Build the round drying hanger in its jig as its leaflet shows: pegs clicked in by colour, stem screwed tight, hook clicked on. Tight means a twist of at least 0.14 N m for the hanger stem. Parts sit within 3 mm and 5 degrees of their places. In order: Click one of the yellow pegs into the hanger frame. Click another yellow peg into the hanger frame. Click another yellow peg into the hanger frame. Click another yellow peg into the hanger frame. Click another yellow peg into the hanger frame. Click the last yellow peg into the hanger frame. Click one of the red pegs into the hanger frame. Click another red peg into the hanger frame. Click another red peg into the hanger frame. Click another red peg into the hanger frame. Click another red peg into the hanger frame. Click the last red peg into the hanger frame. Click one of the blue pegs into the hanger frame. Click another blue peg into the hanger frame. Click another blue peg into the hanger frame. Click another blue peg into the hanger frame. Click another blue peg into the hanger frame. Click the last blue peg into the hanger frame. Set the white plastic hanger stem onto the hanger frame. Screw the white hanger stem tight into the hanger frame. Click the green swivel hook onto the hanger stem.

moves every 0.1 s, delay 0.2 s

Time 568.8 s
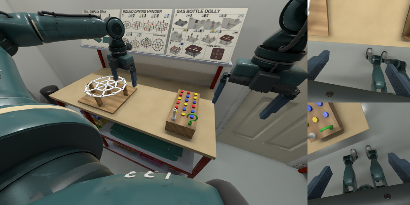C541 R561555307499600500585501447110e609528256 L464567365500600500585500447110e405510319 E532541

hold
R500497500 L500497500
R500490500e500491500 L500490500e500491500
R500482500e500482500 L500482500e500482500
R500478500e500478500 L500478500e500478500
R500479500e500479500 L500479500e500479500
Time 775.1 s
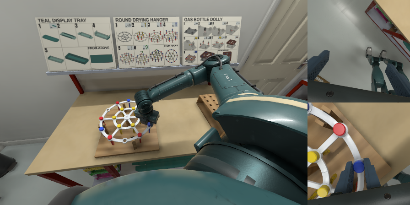C542 R494620341508598519592500460021e559542347 L363567247500600500580500561110e385509176 E463542

R499504501
R499508501
R500510501
R501511501
hold
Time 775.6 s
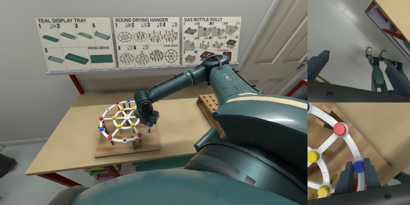C542 R494621341508598520592501460021e558543347 L363567247500600500580500561110e385509176 E463542

hold
hold
R501506502
R500502502
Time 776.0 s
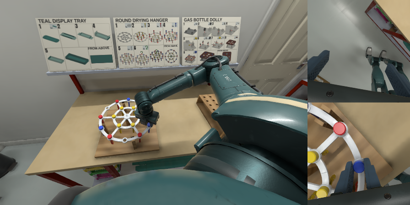C542 R494622341507598520592502460021e558543348 L363567247500600500580500561110e385509176 E463542

R500500502
R500500502
R499500502
R498500501
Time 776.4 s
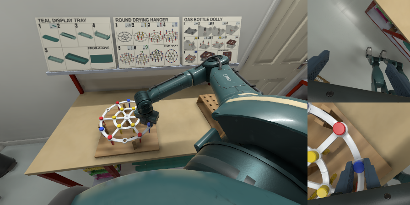C542 R494621341508598519592500460021e558542347 L363567247500600500580500561110e385509176 E463542

hold
hold
hold
R499503501
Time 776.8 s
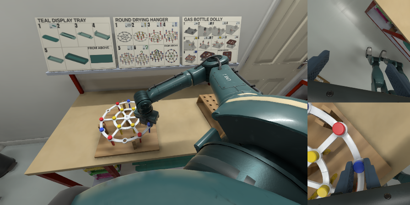C542 R494621341508598519592500460021e558542347 L363567247500600500580500561110e385509176 E463542

R499505502
R499507501
R499507501
R499506501
hold
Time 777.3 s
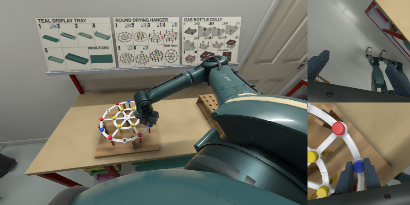C542 R494622341508598519592500460021e558543347 L363567247500600500580500561110e385509176 E463542

hold
R500506501
R500507501
R500508501
R501509501
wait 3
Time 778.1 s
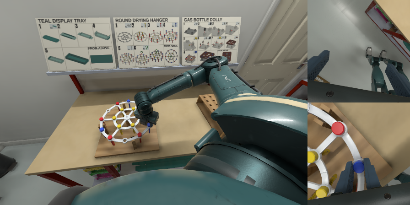C542 R494622341508598519592501460021e558543347 L363567247500600500580500561110e385509176 E463542

hold
hold
R501504501
R501501502499500499515
R501500502500500499511
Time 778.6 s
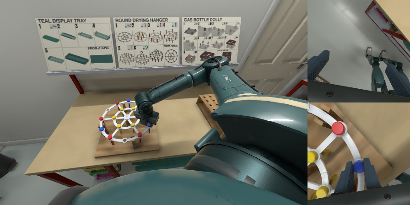C542 R494622341507598520592502460021e558543347 L363567247500600500580500561110e385509176 E463542

hold
hold
hold
R500498500
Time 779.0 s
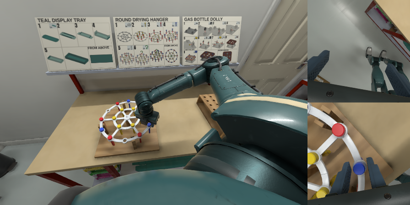C542 R494622342507598520592501460032e559543347 L363567247500600500580500561110e385509175 E463542

R500496500
hold
hold
R500500500
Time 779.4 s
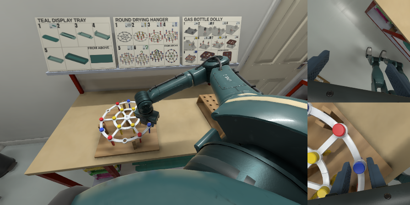C542 R494621341507598520592501460032e559543347 L363567247500600500580500561110e385509175 E463542

R500500500500500500469
hold
hold
hold
R500501500
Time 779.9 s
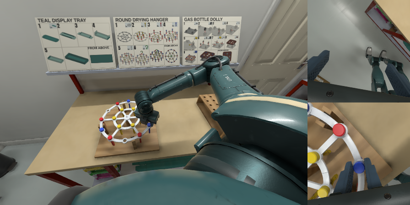C542 R494621341507598520592501460021e559543347 L363567247500600500580500561110e385509175 E463542

R500503501
R500506501
R500508501
R500508501e498499501
hold
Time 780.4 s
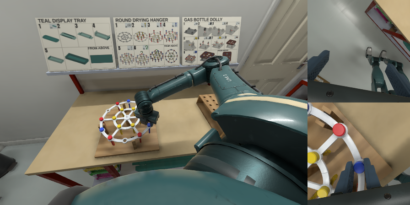C542 R494622342507598520592501460021e559543347 L363567247500600500580500561110e385509176 E463542

R500507500499500499500
hold
hold
R500502500
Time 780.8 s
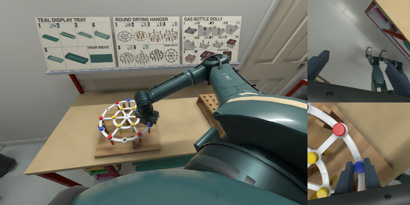C542 R494621342508598520592501460021e558542347 L363566247500600500580500561110e385509176 E463542

R501498500
R499498501
hold
hold
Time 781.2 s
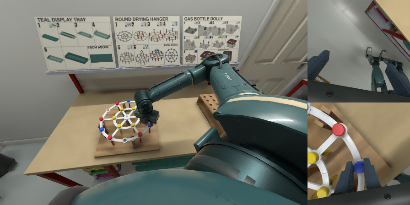C542 R494621341508598519592500460021e558541347 L363566247500600500580500561110e385509175 E463542

hold
hold
R499501500500500501514
R499501500500500501511
R500501500
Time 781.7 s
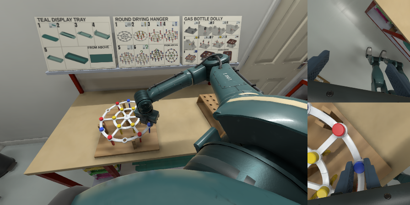C542 R494621341508598519592500460021e558541347 L363566247500600500580500561110e385509175 E463542

hold
R501499500
R501490500
R503481502500499500504
R516478508500497500500
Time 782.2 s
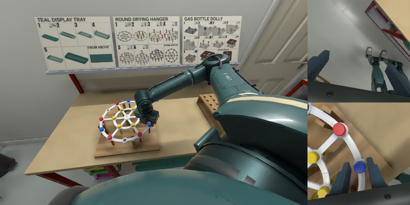C542 R494620342508598519592501460032e559541347 L363566247500600500580500561110e385509175 E463542

R532480514500495500500
R544487517500494500500
R550494519500495500500e556499473
R553499519500495499500e554502469
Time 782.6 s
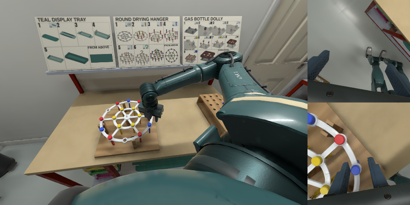C542 R503611346506598520594501465036e575539341 L363566247500600500580500561110e385509175 E463542

R553501517500495499500
R554501517500494499500
R553500518500494500500
R553501519501495500500
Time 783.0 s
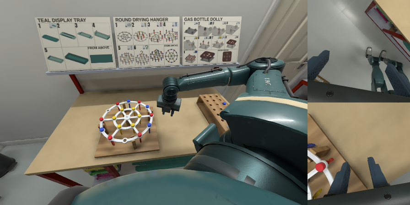C542 R526612353505598520596501472036e597541326 L363567247500600500580500561110e385509175 E463542

R554503519501495499500
R554502518500494499500e523508462
R555500518500494500500e520510462
R555499518500495500500
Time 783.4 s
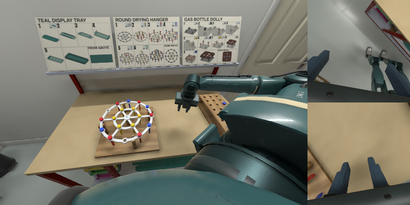C542 R549612361503598521598501480036e610545308 L363567247500600500580500561110e385509175 E463542

R554499518500495499500
R555499520500494499500
R554500520500494500500e505502486
R555500520500494500500e503505490
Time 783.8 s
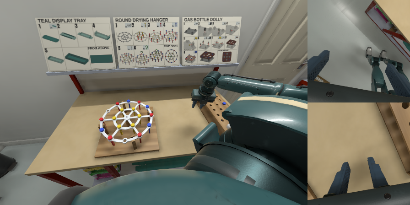C542 R569612368502598520599501487036e614547298 L363567247500600500580500561110e385509175 E463542

R555499520501495499500e501504496
R554500519501495499500e500501500
R553501517500494500500e499500503
R552501517500494500500e497500508
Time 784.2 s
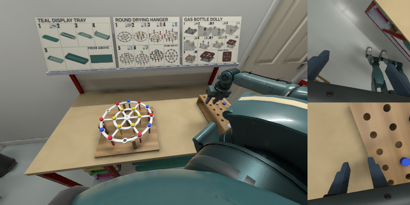C542 R593612376500598521600501496036e616548294 L363567247500600500580500561110e385509175 E463542

R551501518500495499500e494501516
R546505519500495499500
R538511518501494499500
R524514513501495499500
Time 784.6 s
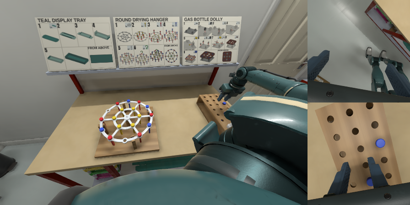C542 R618613384498598520600502504036e613549301 L363567247500600500580500561110e385509175 E463542

R511514507500497499500
R503509503500498499500
hold
hold
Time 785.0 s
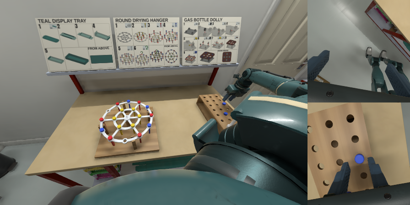C542 R627618389497598520599501510036e611548306 L363568247500600500580500561110e385509175 E463542

hold
R499512501
R499522503
R500520503
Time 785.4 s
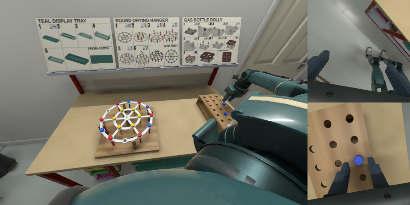C542 R627619389497598521599501511036e611548307 L363568247500600500580500561110e385509175 E463542

R500512502
hold
R500501500
hold
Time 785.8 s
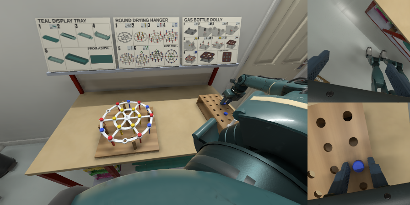C542 R627627390497598520599500511036e608548311 L363568247500600500580500561110e385509175 E463542

R500500500500500500465
hold
R500500500
hold
hold
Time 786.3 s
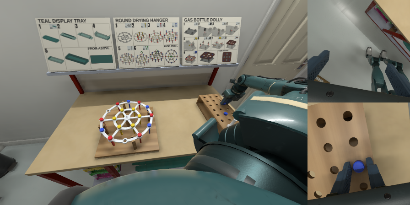C542 R627627390497598520599500511025e608548311 L363568247500600500580500561110e385509175 E463542

hold
R500499500
R499490500
R499478500
R499466500
